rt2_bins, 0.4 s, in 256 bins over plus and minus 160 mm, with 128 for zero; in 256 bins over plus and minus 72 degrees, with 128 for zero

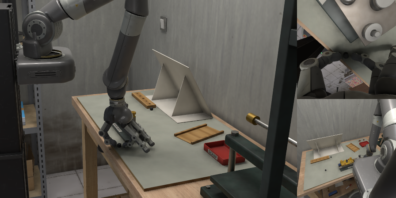R 331 -65 16, 5 -3 -100, 83 -55 6, 26, tips 0 -26 157, 30 125 157, 0 24 160, -30 125 156. Base. Camera 54 -1498 707, 25 91 -32, 97 -25 3

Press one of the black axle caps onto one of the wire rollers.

0 128 128 128 128 128 128 233 128 135 128 128 128 128 128 124 128 128 128 128 128 128 128
